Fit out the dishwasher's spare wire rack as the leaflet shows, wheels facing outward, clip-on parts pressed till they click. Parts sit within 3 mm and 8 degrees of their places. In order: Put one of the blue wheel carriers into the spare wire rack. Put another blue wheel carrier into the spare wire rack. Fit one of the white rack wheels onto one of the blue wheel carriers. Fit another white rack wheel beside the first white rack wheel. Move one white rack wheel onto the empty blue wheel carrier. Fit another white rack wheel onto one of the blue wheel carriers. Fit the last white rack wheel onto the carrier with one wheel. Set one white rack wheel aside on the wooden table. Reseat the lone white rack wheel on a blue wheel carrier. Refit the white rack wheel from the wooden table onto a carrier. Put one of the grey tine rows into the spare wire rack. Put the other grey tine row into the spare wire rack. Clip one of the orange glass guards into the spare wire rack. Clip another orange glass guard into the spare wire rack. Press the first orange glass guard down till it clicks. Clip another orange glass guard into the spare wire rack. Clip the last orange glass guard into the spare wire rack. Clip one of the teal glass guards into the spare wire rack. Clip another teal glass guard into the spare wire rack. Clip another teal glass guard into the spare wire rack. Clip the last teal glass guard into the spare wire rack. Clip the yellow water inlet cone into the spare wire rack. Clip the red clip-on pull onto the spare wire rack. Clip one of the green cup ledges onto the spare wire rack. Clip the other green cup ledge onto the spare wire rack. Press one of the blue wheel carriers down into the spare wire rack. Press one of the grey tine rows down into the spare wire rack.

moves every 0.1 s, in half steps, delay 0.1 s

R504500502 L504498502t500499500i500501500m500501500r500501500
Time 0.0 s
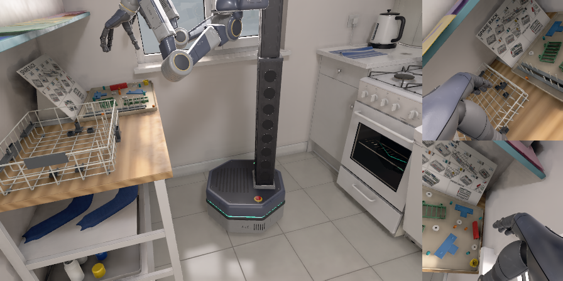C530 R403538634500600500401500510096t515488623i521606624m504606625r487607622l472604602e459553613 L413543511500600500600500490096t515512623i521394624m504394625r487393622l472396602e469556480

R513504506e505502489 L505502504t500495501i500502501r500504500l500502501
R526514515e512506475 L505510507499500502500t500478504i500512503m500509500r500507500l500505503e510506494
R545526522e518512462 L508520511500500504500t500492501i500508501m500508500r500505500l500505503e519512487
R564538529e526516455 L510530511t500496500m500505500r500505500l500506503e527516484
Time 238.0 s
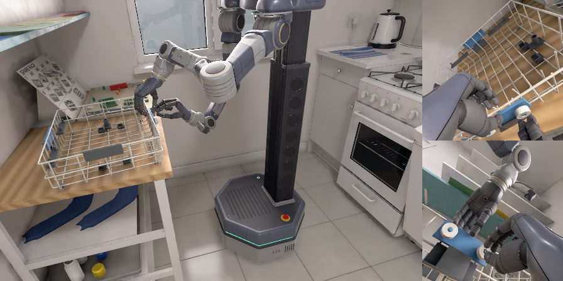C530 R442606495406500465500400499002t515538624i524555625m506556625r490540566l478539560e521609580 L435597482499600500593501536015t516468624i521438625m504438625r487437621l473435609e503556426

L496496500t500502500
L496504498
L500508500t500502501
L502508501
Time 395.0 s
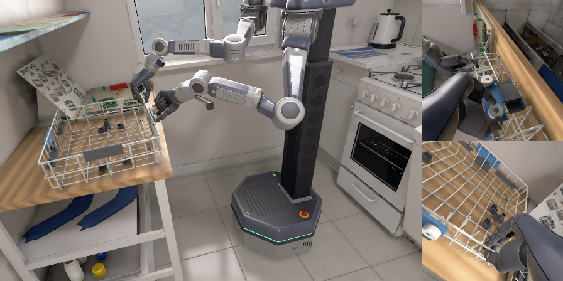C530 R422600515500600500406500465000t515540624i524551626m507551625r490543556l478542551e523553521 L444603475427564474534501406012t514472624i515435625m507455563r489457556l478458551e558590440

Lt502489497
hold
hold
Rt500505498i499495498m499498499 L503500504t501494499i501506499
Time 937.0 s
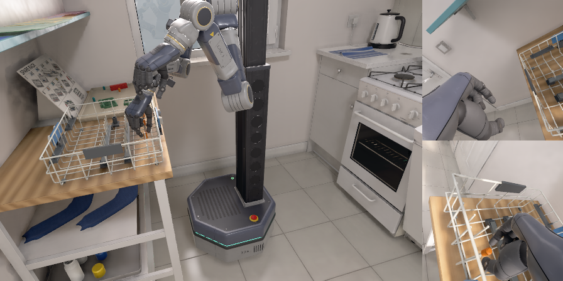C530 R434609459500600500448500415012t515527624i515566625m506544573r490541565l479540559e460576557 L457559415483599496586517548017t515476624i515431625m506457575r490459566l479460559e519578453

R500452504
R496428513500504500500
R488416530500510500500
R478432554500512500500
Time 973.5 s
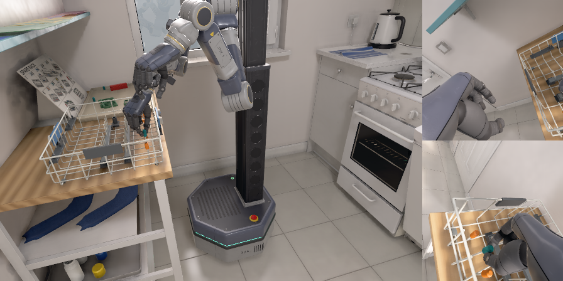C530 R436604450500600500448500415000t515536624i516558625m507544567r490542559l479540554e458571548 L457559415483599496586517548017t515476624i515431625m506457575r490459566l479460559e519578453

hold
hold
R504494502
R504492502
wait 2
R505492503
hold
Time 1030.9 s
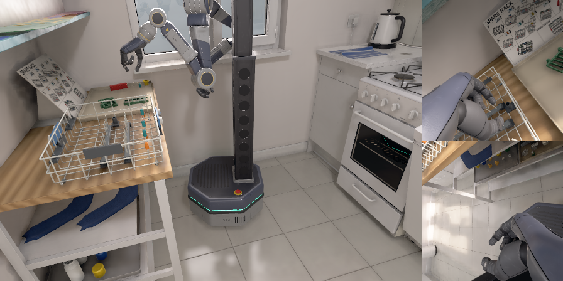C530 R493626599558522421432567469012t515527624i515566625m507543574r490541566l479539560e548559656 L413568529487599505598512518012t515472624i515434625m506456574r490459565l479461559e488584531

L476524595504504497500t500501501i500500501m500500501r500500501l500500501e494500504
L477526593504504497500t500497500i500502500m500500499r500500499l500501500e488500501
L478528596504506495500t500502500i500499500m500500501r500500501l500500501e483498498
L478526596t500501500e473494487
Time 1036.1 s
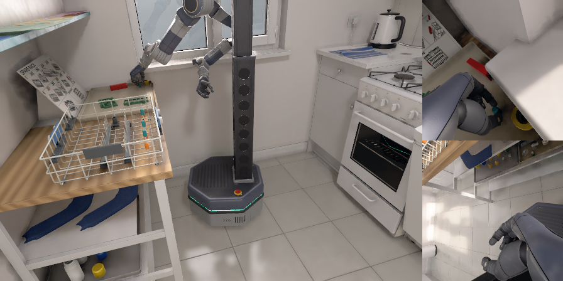C530 R493626599558522421432567469012t515527624i515566625m507543574r490541566l479539560e548559656 L382621649499599514600500503003t515466625i516440625m506456574r490460566l479461560e439561570

Lt500498499i500502499
Lt500494498i500505498m500500498r500500498l500500498
Lm500500497r500500497
Lt501493498i501506498m500500497r500500497l501500497
Lm500500497r500500497
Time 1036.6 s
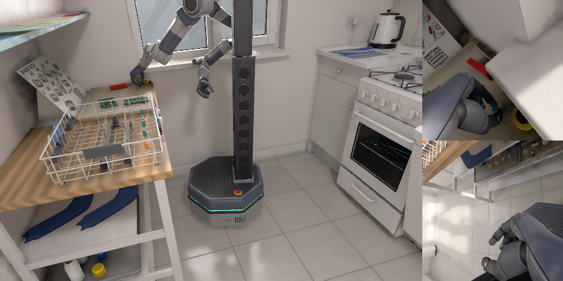C530 R493626599558522421432567469012t515527624i515566625m507543574r490541566l479539560e548559656 L382621649499599514600500503002t515465624i516441625m506456573r490460565l479461558e439561570

Lm500500497r500500497l500500498
L503492499m500500497r500500497l500500498e493494497
L501486498
L503476495m500500497r500499498l500499498
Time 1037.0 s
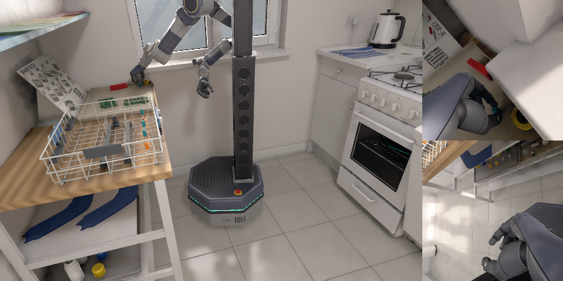C530 R493626599558522421432567469012t515527624i515566625m507543574r490541566l479539560e548559656 L382620649499599514600500503001t515465624i516441625m506456569r490460561l479461555e438561570

L505468489
L508458475
L511454463
L509470471
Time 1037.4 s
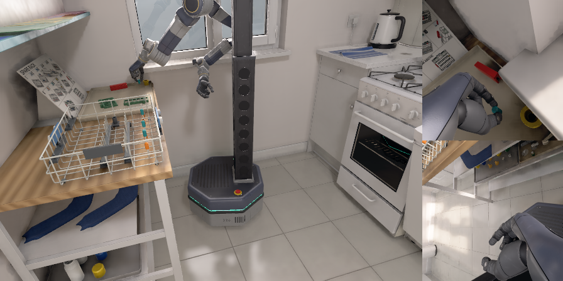C530 R493626599558522421432567469012t515527624i515566625m507543574r490541566l479539560e548559656 L383613646499599514600500504001t515465624i516441625m506456566r490459559l479460554e437562566

L505490489
hold
hold
hold
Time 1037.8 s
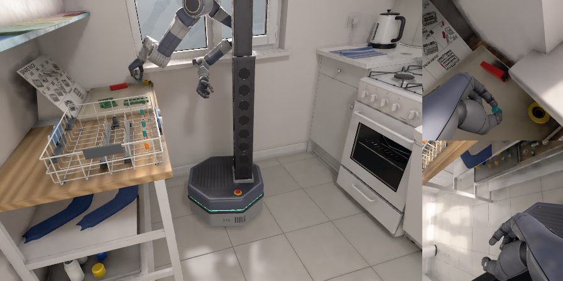C530 R493626599558522421432567469012t515527624i515566625m507543574r490541566l479539560e548559656 L384611644499599514600500503001t515465624i516441625m506456566r490459559l479460554e438563563

hold
L506484483
L509468462t500495499i501505499r500499500
L514454443m500500501
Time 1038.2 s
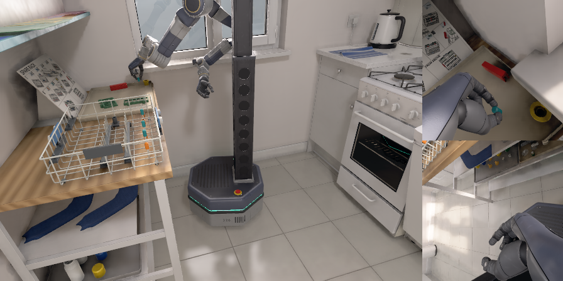C530 R493626599558522421432567469012t515527624i515566625m507543574r490541566l479539560e548559656 L384608641499599514600500503001t515465624i516441625m506456566r490459559l479460554e438563561

L519444429500502500500
L520450417500504500500r500500501l500500501e517520433
L521462410498506499500e525522430
L524474409498508499500e537528431
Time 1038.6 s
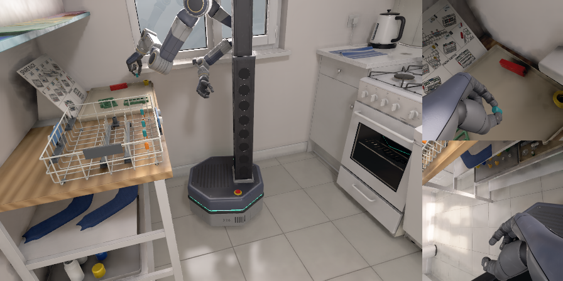C530 R493626599558522421432567469012t515527624i515566625m507543574r490541566l479539560e548559656 L388598625499599514600501502002t515465624i516441626m506456567r490458560l479460554e441568549

L525480406500510500500e552532434
L528482405500510500500e563532437
L529482403498510499500
L529482403498510499500
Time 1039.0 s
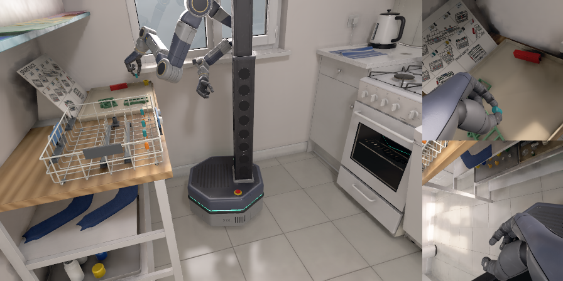C530 R493626599558522421432567469012t515527624i515566625m507543574r490541566l479539560e548559656 L393593605500599514600501495002t515465624i516441626m506456567r490458560l479460555e452575534

L530482401498510499500
L531480404498510499500
L532478406499510497500e579518493
L532480406499510497500e573514504
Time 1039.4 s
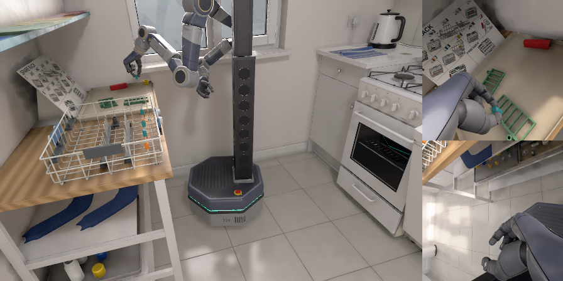C530 R493626599558522421432567469012t515527624i515566625m507543574r490541566l479539560e548559656 L399589584501599514599501488002t515465624i516441626m506456567r490458560l479460555e470581528

L530482406498510499500e567514517
L530488406500512500500e561512530
L530494406500514500500
L528496405498514499500
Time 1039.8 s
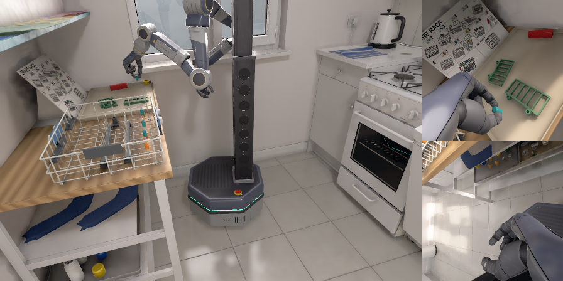C530 R493626599558522421432567469012t515527624i515566625m507543574r490541566l479539560e548559656 L406586563502599514598501479002t515465624i516441626m506456567r490458560l479460555e486584532

L526496404498514499500
L524496403498514499500
L525496401498512499500
L526496404498512499500t501496499i500505499m500500501
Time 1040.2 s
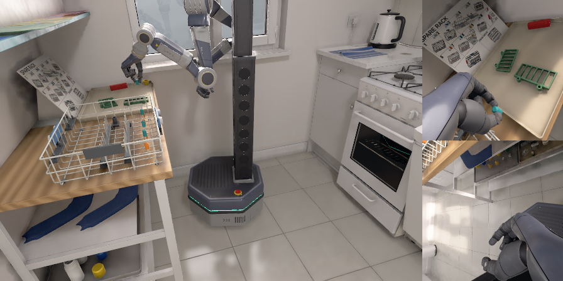C530 R493626599558522421432567469012t515527624i515566625m507543574r490541566l479539560e548559656 L411585542504599513595501470002t515465624i516441626m506456567r490458560l479460555e490584535

L525498406500510500500e504490451
L524508405501506498500e508490455
L523518411
L514530447
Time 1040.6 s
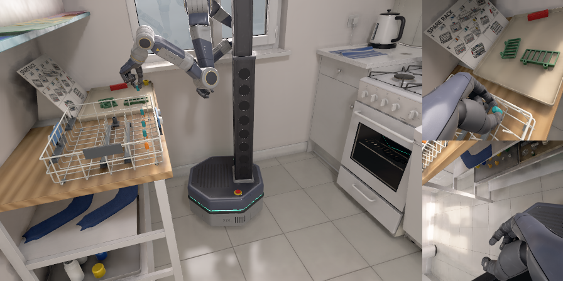C530 R493626599558522421432567469012t515527624i515566625m507543574r490541566l479539560e548559656 L417586521505599513593500464002t515465625i516441626m506456568r490458560l479460555e491583527

L505540485
L499538502
L500530504
L502516501
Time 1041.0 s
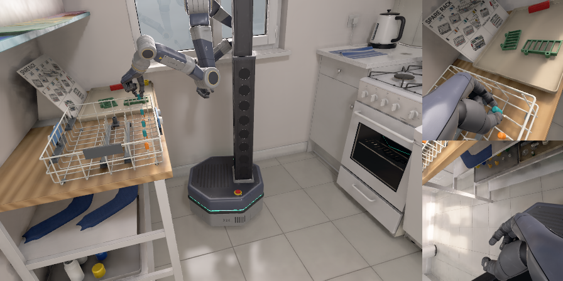C530 R493626599558522421432567469012t515527624i515566625m507543574r490541566l479539560e548559656 L418593517505599513593500464002t515465625i516441626m506456568r490458560l479460555e493584530

L502504501
hold
hold
hold
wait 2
